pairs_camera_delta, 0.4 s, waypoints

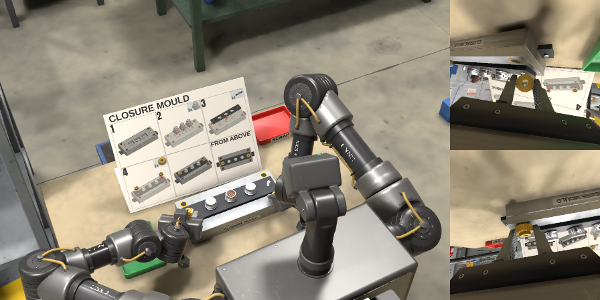R 149 128 1778, -33 5 94, -87 37 -32, 33. L -102 178 1719, 14 -24 96, -99 -9 12, 32. Base. Camera 2299, -3 -69 -72

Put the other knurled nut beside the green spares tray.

R: position x=+2 y=-7 z=-19 rotation rx=-6.1 ry=-1.5 rz=-6.9 grip=-33 | L: position x=+1 y=-11 z=-24 rotation rx=-4.7 ry=-1.2 rz=-0.6 grip=-32 | base forward=+0 left=+0 turn_left=+0.0
